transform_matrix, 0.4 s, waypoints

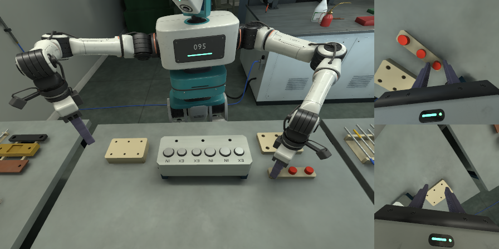R 420 -432 228, 0 0 -100, -82 -57 0, 55. L 527 241 34, 0 0 -100, 66 -75 0, 42. Base. Camera 858 -93 664, -71 1 -71, 9 99 -7
right matrix: 0.574 -0.819 0.000 0.420 -0.819 -0.574 -0.001 -0.432 0.001 0.000 -1.000 0.228; gripper: 0.055
left matrix: 0.753 0.658 0.003 0.527 0.658 -0.753 0.003 0.241 0.004 0.000 -1.000 0.034; gripper: 0.042
base: 0.000 0.000 0.000

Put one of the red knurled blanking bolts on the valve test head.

left matrix: 0.753 0.658 0.003 0.527 0.658 -0.753 0.002 0.240 0.004 0.000 -1.000 0.034; gripper: 0.000
